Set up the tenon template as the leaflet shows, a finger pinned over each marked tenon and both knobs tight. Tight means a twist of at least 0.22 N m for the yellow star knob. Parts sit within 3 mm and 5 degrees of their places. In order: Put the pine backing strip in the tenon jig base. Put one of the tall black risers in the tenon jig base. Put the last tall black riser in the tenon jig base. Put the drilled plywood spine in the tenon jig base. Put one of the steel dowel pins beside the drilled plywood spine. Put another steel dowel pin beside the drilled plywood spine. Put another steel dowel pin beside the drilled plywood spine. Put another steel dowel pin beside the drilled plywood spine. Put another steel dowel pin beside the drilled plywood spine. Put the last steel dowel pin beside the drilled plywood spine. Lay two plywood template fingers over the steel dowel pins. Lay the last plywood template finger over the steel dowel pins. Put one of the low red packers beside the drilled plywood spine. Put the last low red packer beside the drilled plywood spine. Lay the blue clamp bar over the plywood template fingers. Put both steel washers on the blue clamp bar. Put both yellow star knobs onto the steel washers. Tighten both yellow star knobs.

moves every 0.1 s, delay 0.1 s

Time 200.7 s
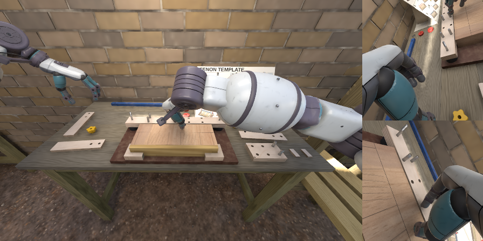C536 R495581355524595523444494583016t521536653i521591656m509554593e610549301 L387562376500600501410500457068t521486653i529398655m506398655e333543267

Ri500494500
Ri501492499
Ri501493498
hold
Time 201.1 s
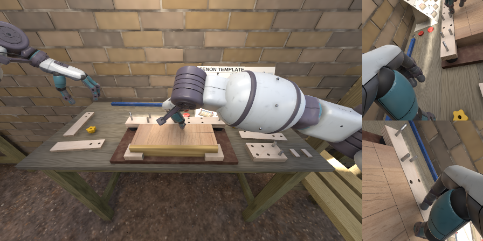C536 R496581355524595523444494583013t521536653i523584656m509554593e610549302 L387562376500600501410500457068t521486653i529398655m506398655e333543267

R500499499i500498499
R501496498i500499500
R503491496e504492498
R506487494e506489497
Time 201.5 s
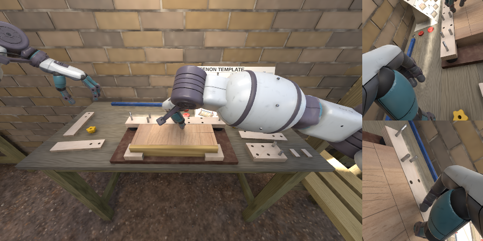C536 R496580354524594523444494583011t521536653i523580655m509554593e611547301 L387562376500600501410500457068t521486653i529398655m506398655e333543267

R513483492501500500500
R522483490502500499500
R532484490502500498500
R540488490e533492476
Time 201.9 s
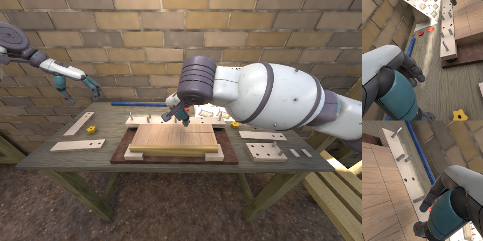C536 R502573351524594525444493583010t521536653i523580655m509554593e618544296 L387562376500600501410500457068t521486653i529398655m506398655e333543267

R544492491500500499500e537494470
R544495492e537497467
R544495494e535498466
R544496494e533499465
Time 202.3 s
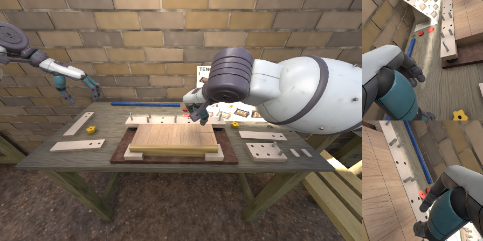C536 R520570347525593526444492583010t521536653i523580655m509554593e633542283 L387562376500600501410500457068t521486653i529398655m506398655e333544267

R544495494e533499463
R544497493e531499460
R545499492
R545500491
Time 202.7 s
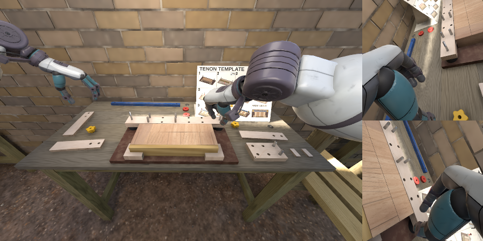C536 R538568344525593525444493583010t521536653i523580655m509554593e647542266 L387562376500600501410500457068t521486653i529398655m506398655e333543267

R544502489
R543502489
R543503488e523497452
R543504487e521496450
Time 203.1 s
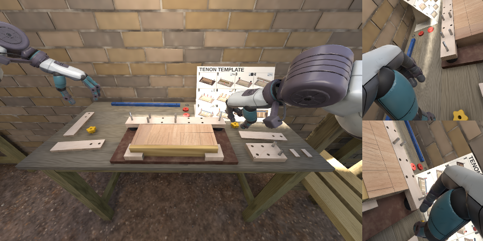C536 R557569340525593525444493583010t521536653i523580655m509554593e657543247 L387562376500600501410500457068t521486653i529398655m506398655e333544267

R543505486e519497448
R543506486
R543509487
R542511486
